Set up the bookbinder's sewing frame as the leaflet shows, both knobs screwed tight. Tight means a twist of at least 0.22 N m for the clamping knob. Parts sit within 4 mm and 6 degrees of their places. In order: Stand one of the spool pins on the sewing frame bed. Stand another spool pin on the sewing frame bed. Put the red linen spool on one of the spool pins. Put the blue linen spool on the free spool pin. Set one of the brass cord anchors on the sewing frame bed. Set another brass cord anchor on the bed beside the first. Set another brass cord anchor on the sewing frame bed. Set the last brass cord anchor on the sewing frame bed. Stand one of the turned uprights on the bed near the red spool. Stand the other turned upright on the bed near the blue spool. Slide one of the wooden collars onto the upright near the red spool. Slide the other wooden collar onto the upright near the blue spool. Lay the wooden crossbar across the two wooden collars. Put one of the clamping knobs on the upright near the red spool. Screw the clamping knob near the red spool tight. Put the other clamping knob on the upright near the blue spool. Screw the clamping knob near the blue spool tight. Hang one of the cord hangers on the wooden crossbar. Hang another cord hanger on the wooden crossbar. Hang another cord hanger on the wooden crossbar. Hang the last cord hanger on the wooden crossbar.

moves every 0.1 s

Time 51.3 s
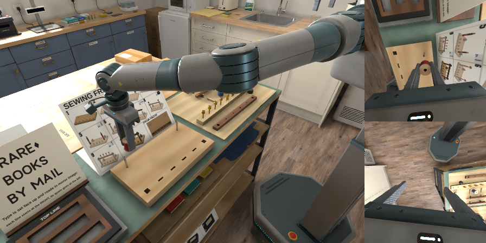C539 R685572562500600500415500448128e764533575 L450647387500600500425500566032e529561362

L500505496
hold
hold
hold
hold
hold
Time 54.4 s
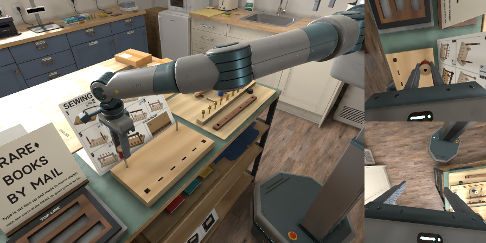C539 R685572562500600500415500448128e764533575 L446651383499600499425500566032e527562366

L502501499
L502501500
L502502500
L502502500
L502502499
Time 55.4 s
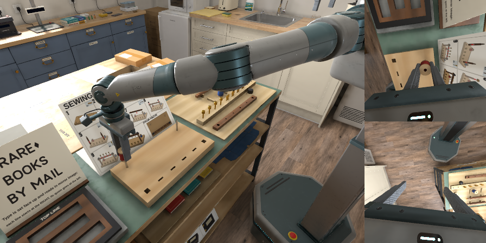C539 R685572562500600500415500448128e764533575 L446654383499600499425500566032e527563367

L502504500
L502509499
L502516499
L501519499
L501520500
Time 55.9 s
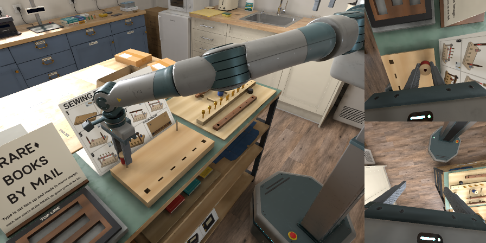C539 R685572562500600500415500448128e764533575 L446660382499600499425500566032e526564368

L502519500
L502516500
L502512499500500500519
hold
hold
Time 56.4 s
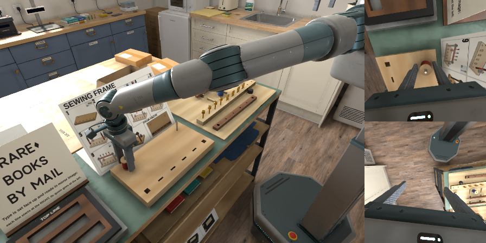C539 R685572562500600500415500448128e764533575 L446666382500600499425500566051e525566372

L501499500
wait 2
L501487500
L502474500
L505460503
L510455509
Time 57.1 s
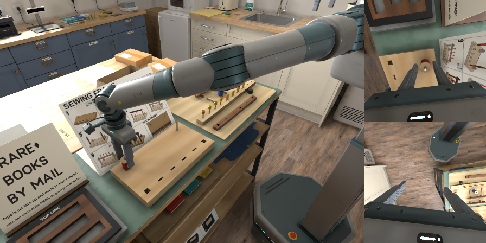C539 R685573562500600500415500448128e764533575 L446659383500600499425500566051e526564368

L521462524
L531474538
L539487549
L542495554
L544500555
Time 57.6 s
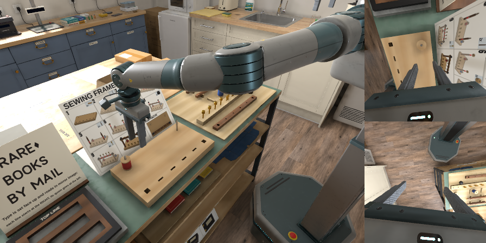C539 R685572562500600500415500448128e764533575 L458649398499600499425500566051e531560359

L545501555501500499500
L546502554
L545502554
L545502555
L545502555
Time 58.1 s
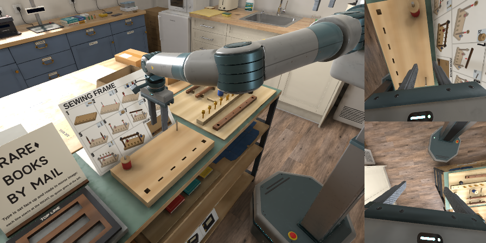C539 R685572562500600500415500448128e764533575 L477650422499600499425500566051e531560359

L545502555
L545502555
L545502555
L545503554
Re499500500 L544504553e484505534
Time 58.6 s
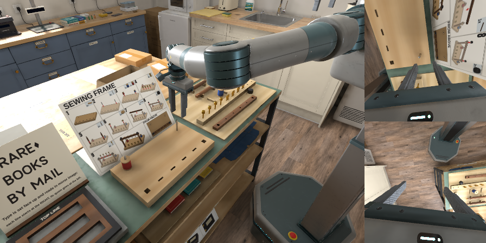C539 R685572562500600500415500448128e764533575 L496652446499600499425500566051e526562369

L544504553
L544503555
L545504556
L545505555
L544506554
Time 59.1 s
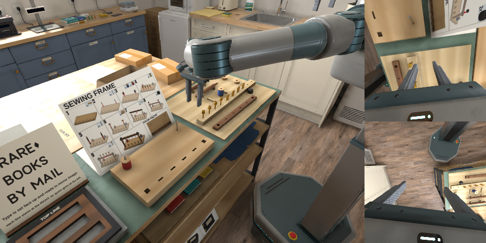C539 R685573562500600500415500448128e764533575 L515654469499600499425500566051e519565387

L544506554
L544506554e490507558
L544506554
L544504554501501500500
L544504554
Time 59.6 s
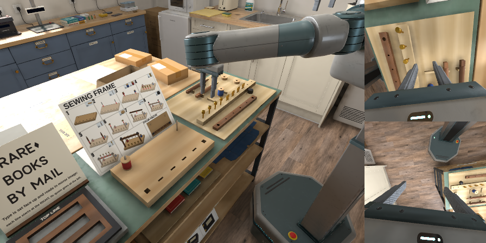C539 R685573562500600500415500448128e764532574 L533657493499600499425500566051e515568412

L544504553
L541505551e506509563
L537505546e508506558
L530503537
L523502527
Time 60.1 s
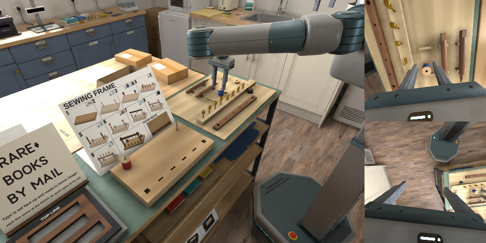C539 R685573562500600500415500448128e764532574 L550659514499600500425500566051e518572438

L514500515
L506500506
hold
hold
hold
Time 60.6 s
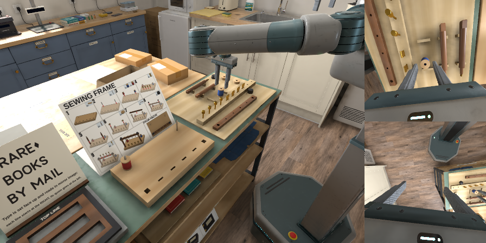C539 R685573562500600500415500448128e764532574 L553660518500600500425500566051e519573443

hold
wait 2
L500499498
L499500498
hold
hold
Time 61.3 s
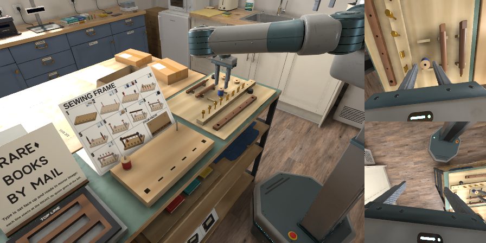C539 R685573562500600500415500448128e764532574 L553660518500600500425500566051e519573442

hold
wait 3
L502506499
L503514500500500499500
L503522500
L502524500
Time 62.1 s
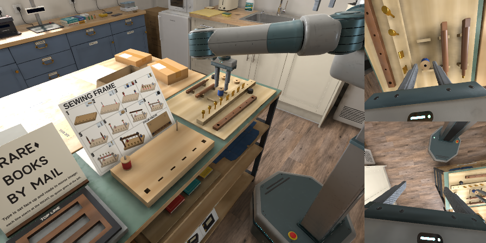C539 R685573562500600500415500448128e764532574 L554664518500600500425500566051e519575443

L501523499
L501519499
L501512499
hold
L500501499
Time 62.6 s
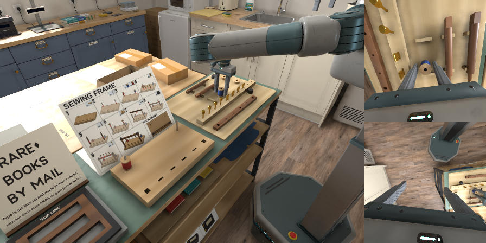C539 R685573562500600500415500448128e764532574 L554672518501600500425500566051e520579444

L500500499500499500460
L500499499500499500460
L500499499500500500460
L501499499500500500490
L501499499500500500490
L501499499500500500490
hold
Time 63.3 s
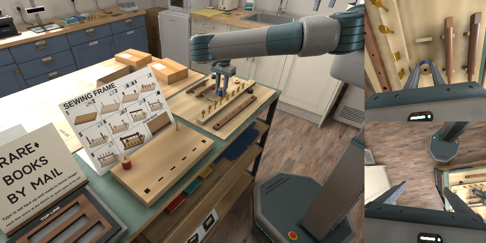C539 R685573562500600500415500448128e764532574 L554672518501600500425501566034e520579444

hold
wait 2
L500489499
L498478496
L490469485
L480468472e490480467
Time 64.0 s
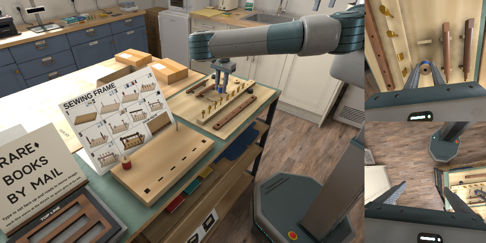C539 R685573562500600500415500448128e764532574 L552665516500600500425500566034e519576441

L471473459e489480453
L465478451500500500500e491483446
L463484448e493486440
L462486447e497489441
L462487447e500489441
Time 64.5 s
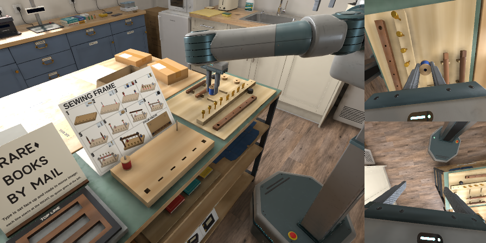C539 R685573562500600500415500448128e764533574 L537657495501600501425500566034e515569417

L463487446e503488440
L463487447
L464487447
L464487447
L463487447
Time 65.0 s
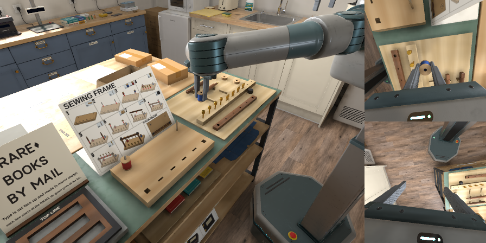C539 R685572562500600500415500448128e764533574 L520651472501600500425500566034e518565391

L462488448
L462488447
L462488447
L463488448500500501500
L466491450
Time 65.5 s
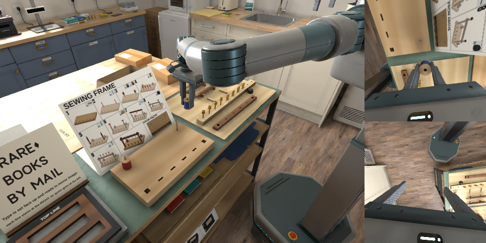C539 R685572562500600500415500448128e764533574 L503647450501600501425500566034e525562371

L469496454
L477503466
L486509480
L494509491
hold
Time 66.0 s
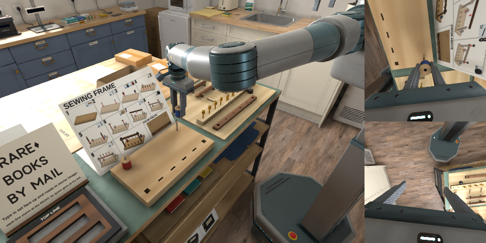C539 R685572562500600500415500448128e764533575 L495649439500600500425500566034e529561363

hold
hold
hold
hold
L502498500
L503498501
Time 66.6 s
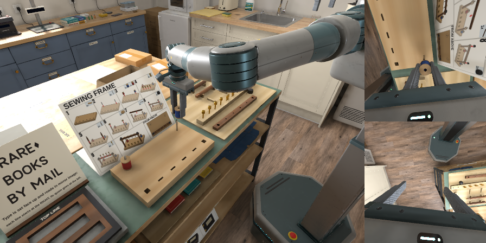C539 R685572562500600500415500448128e764533574 L495649439500600500425500566034e529561363

hold
hold
hold
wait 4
L499499497
L497500494
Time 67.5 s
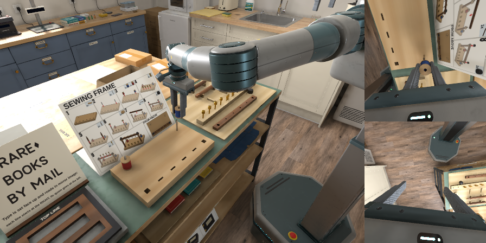C539 R685573562500600500415500448128e764533575 L495649439500600500425500566034e529561363

L496501491
L496502490
L496502492
L496502494
L498501496
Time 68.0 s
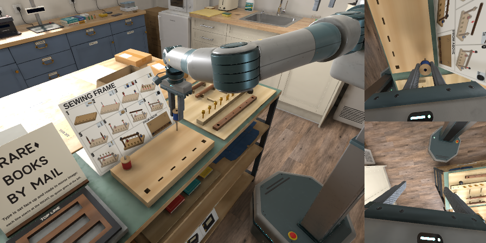C539 R685572562500600500415500448128e764533575 L493650435500600501425500566034e530561361

L500500498500500500500
L501499499
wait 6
L502500500
L502501500
L502502500
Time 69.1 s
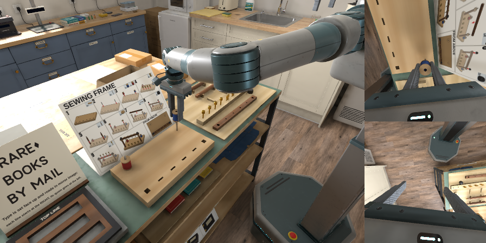C539 R685572562500600500415500448128e764533575 L492651435500600500425500566034e530561361

hold
L502501500
L502502500
L501503500
L501503500
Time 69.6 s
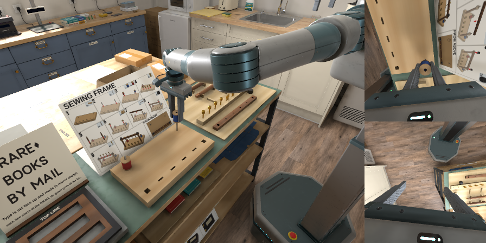C539 R685572562500600500415500448128e764533575 L493652435500600500425500566034e530561362

L501503499
L502502499
hold
hold
hold
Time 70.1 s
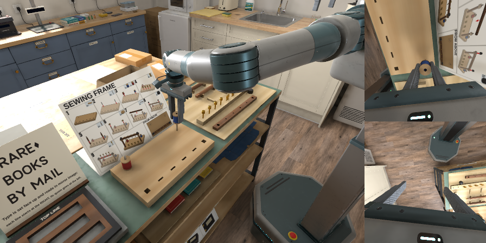C539 R685572562500600500415500448128e764533575 L493654435500600500425500566034e530561362

L501504500
L501510500
L501516500
L501519500
L502521500
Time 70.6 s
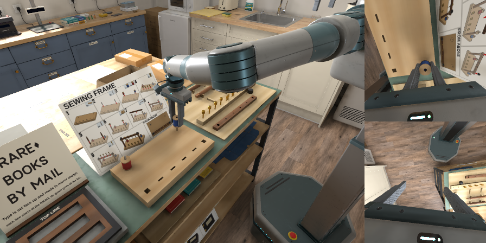C539 R685572562500600500415500448128e764533575 L493660435500600500425500566034e529562363

L501520500501500500500
L501516500
L501511499500500500517
L501506500
hold
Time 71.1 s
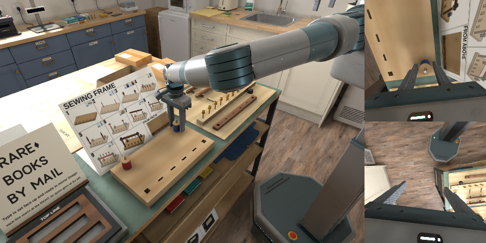C539 R685572562500600500415500448128e764533575 L493666435501600501425500566051e528563365

hold
hold
hold
L502487499
L503474500
L506461503
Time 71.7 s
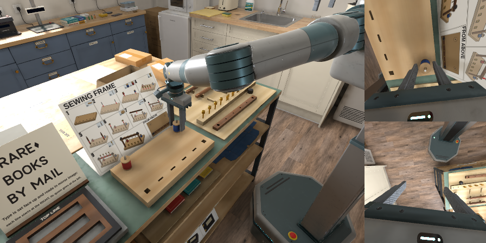C539 R685573562500600500415500448128e764533575 L493663435501600500425500566051e528562364

L512456509500500500495
L525465521
L539478534500501500491
L548492543
L551499547500501500487
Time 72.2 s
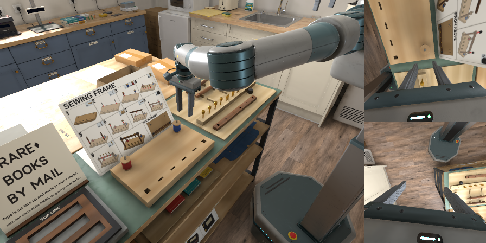C539 R685572562500600500415500448128e764533575 L504650445500600501425499567042e527561366

L553503547e482506536
L553504547500500500496e481505541
L554504547e481505547
L553504547500500500497e482507552
L553503547e483507556
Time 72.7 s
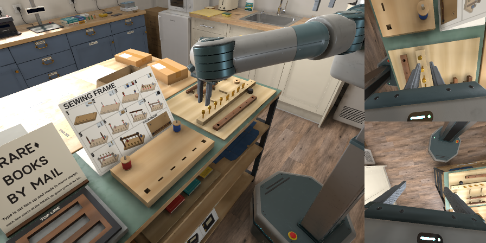C539 R685573562500600500415500448128e764533575 L526652466499600500426499567031e520564383

L554503547500500499496
L554504547
L553505547500501499496
L550506545
L546507541
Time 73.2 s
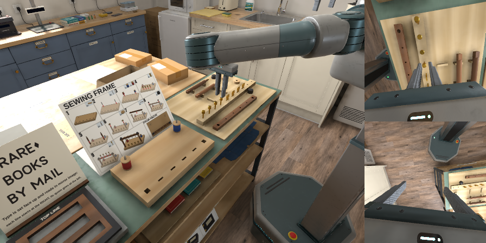C539 R685573562500600500415500448128e764533574 L549655486500600500426500567023e515568410

L537507532501500500500e501509551
L527507523e502506538
L515504513
L507502505500500500503
hold
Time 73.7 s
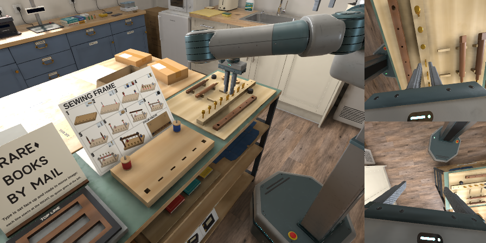C539 R685573562500600500415500448128e764533574 L560657496500600500426500567025e516571426

L501499499500500500496
hold
hold
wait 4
L499500499
hold
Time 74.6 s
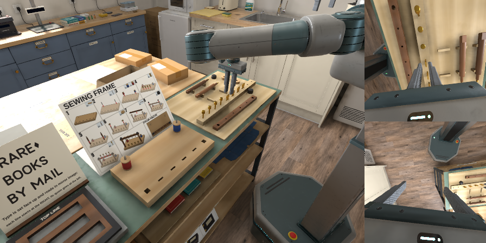C539 R685573562500600500415500448128e764533574 L560657496500600500426500567021e516571426

hold
hold
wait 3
L501509499
L501518500
L501524500
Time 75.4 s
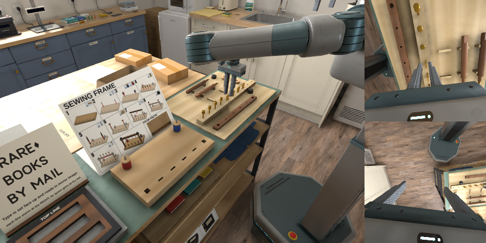C539 R685573562500600500415500448128e764533574 L559661496500600500426500567021e516572426

L501522501
L501515500
hold
hold
L501500499501500499479
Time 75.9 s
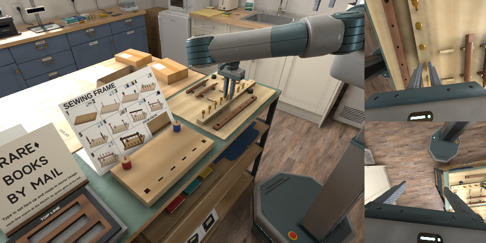C539 R685573562500600500415500448128e764533574 L560666496500600500426500567016e516576427

hold
hold
L501499499500500500500
hold
hold
L501488499
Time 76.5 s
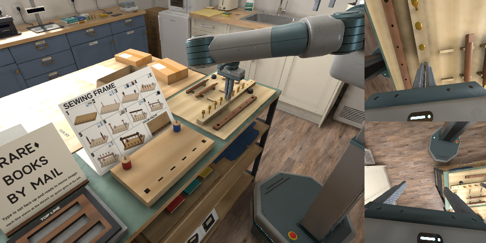C539 R685573562500600500415500448128e764533574 L560666497500600500426500567004e516576426

L501476498
L499462496
L496455490
L488457478
L480465463e498478454
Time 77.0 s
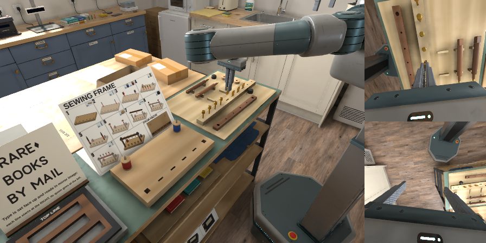C539 R685573562500600500415500448128e764533574 L557651492500600501426500567004e515569421

L472477451
L468487445
L465495442
L465499442
L465500442
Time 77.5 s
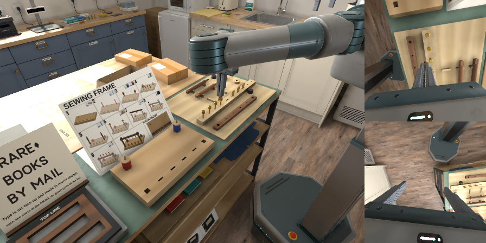C539 R685572562500600500415500448128e764533574 L543646469501600501426500567004e518564391

L466501441
L466501441
L466502441
L465503443
L464503443
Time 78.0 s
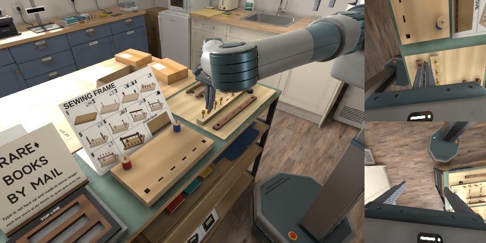C539 R685572562500600500415500448128e764533574 L527648444501600501426500567004e529561363

L464504444e528495457
L465505443e528496460
L466505443e527498465
L466504443e526497470
L465504442e524497474
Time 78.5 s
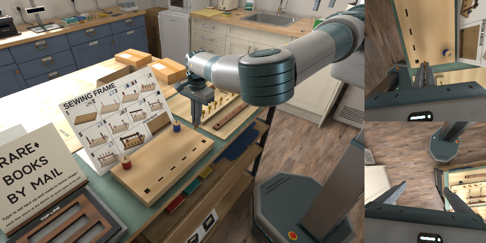C539 R685572562500600500415500448128e764533575 L511650420501600501426500567004e542559345

L465505442e522497477
L465505442e520497480
L466505442499499501500e516498485
L466504443e513499488
L466503443
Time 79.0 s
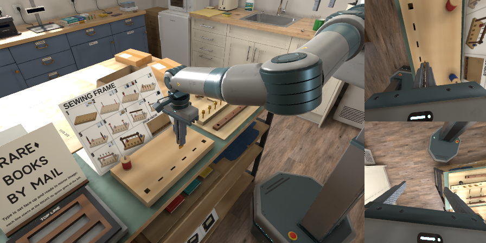C539 R685572562500600500415500448128e764532575 L495653395501600500426501567004e550558337

L465503443
L465504443
L467507446e500502500
L471510451e498506501
L480514465
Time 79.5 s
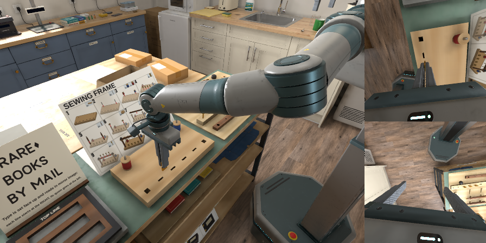C539 R685573562500600500415500448128e764533575 L481656372501600501425500567004e552558335

L489515479
L496511490
hold
L501500499
hold
hold
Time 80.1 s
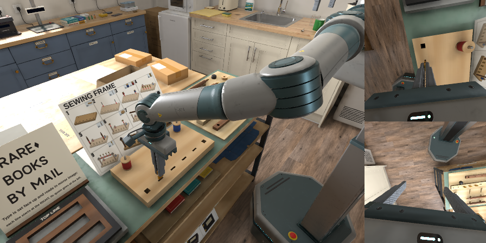C539 R685572562500600500415500448128e764533575 L479660368500600500425500567004e550560336

hold
hold
hold
L502498501
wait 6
L501501500
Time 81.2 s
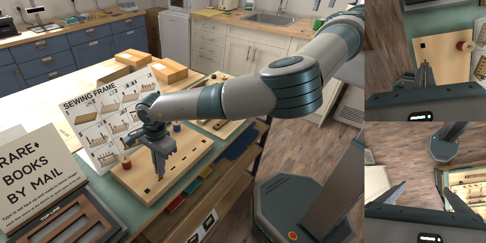C539 R685572562500600500415500448128e764533575 L479660368500600500425500567004e550560336

L500504499
hold
hold
hold
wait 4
L501500500
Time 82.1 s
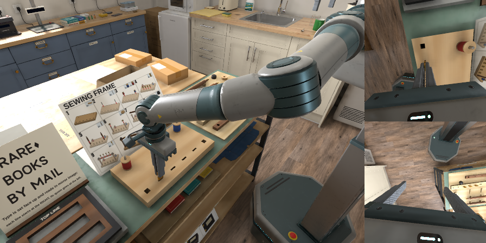C539 R685572562500600500415500448128e764533575 L478662368500600500425500567004e550560337

L502501500
L502501500
L502501500
L502501500
L501502500
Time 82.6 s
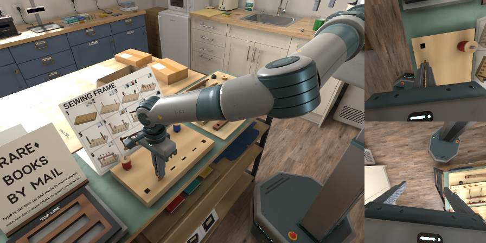C539 R685572562500600500415500448128e764533575 L479663368500600500425500567004e550560337

L501502500
L501502499
L501502499
L501503499
L502504500
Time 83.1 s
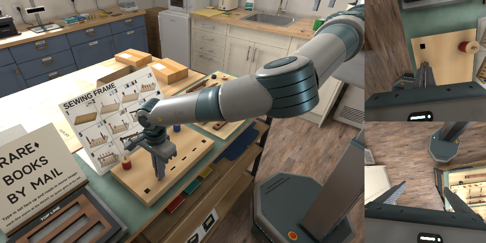C539 R685572562500600500415500448128e764533575 L478664368500600500425500567004e549560338

L502504500
L502504500
L502504500
L502504500
hold
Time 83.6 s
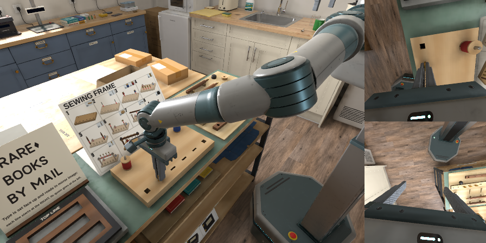C539 R685572562500600500415500448128e764533575 L479666368500600500425500567004e548560338

hold
hold
hold
L501499500500500500500
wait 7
L501499500500500500517
hold
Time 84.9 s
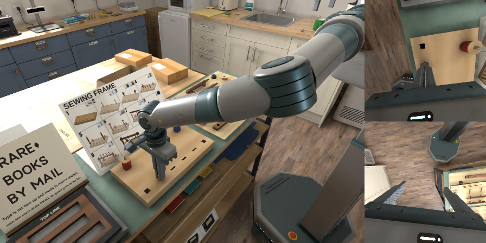C539 R685572562500600500415500448128e764533575 L479666368500600500425500567016e548560338

hold
L502498499
hold
hold
hold
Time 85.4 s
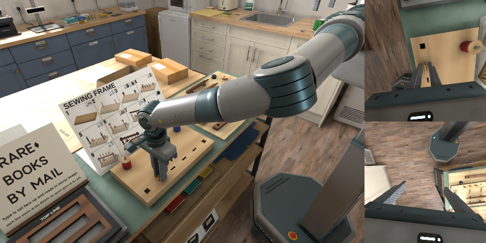C539 R685572562500600500415500448128e764533575 L479666368500600500425500567021e548560338

L501497500
L501489500
L502478501
L507467508
L515463519501500500500
